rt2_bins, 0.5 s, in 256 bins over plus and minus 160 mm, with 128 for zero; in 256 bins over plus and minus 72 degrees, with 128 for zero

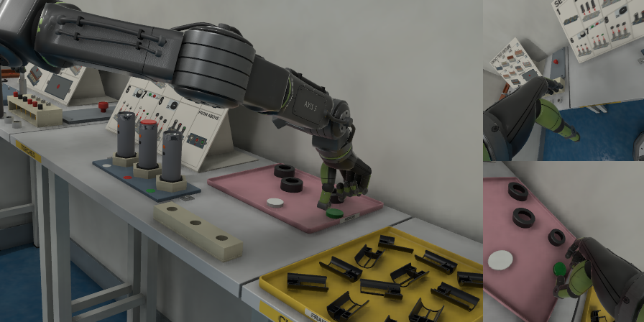R 457 -603 23, 0 0 -100, 99 -17 0, 26, tips 16 18 107, 16 75 108, 6 43 74, -10 40 66, -22 39 59. L 390 215 182, 0 -1 -100, -100 0 0, 96, tips 15 12 123, 21 -106 124, 4 -106 125, -13 -107 122, -28 -104 102. Base. Camera -523 -881 422, 85 42 -31, 46 -88 7

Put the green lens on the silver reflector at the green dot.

0 128 126 113 128 128 128 206 129 132 128 129 124 128 128 128 128 128 128 128 128 128 128 128 128 128 128 128 128 0 128 128 128 128 128 128 128 128 128 128 128 128 128 128 128 128 128 128
